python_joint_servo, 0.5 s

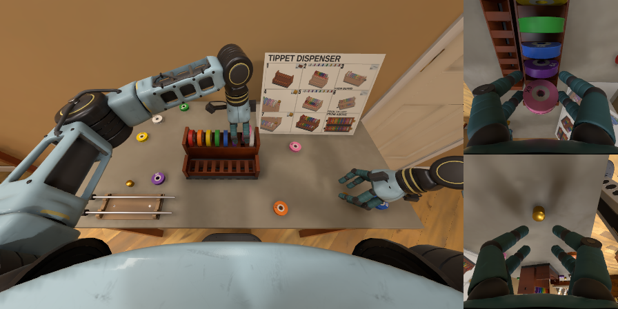R joints 105 123 -118 130 97 -73 -155, 285 -373 56, 15 39 -91, -94 35 0, 35, tips 19 -26 131, 19 25 131, -19 26 131, -19 -26 131. L joints 81 13 -77 87 83 -94 -108, 461 -31 135, 0 -11 -99, 100 -1 0, 54, tips 19 35 131, 19 -35 131, -19 -35 131, -19 35 131. Torso joints 704. Base. Head 0 58. Camera 121 -2 539, 53 0 -85, 0 -100 0
right.servo_j([1.840, 2.153, -2.052, 2.262, 1.687, -1.270, -2.709])
right.gripper.move(0.035)
right.move_thumb(0.019, -0.026, 0.131)
right.move_index(0.019, 0.025, 0.131)
right.move_middle(-0.019, 0.026, 0.131)
right.move_ring(-0.019, -0.026, 0.131)
left.servo_j([1.417, 0.231, -1.350, 1.521, 1.444, -1.637, -1.887])
left.gripper.move(0.054)
left.move_thumb(0.019, 0.035, 0.131)
left.move_index(0.019, -0.035, 0.131)
left.move_middle(-0.019, -0.035, 0.131)
left.move_ring(-0.019, 0.035, 0.131)
torso.move(0.704)
base.move(0.000, 0.000, 0.000)
head.move(0.001, 1.014)

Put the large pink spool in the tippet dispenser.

right.move_index(0.019, 0.026, 0.131)
right.move_middle(-0.019, 0.025, 0.131)
right.move_ring(-0.019, -0.025, 0.131)
left.servo_j([1.398, 0.258, -1.349, 1.545, 1.437, -1.616, -1.883])
left.gripper.move(0.053)
left.move_thumb(0.019, 0.035, 0.132)
left.move_middle(-0.019, -0.030, 0.131)
left.move_ring(-0.019, 0.030, 0.130)
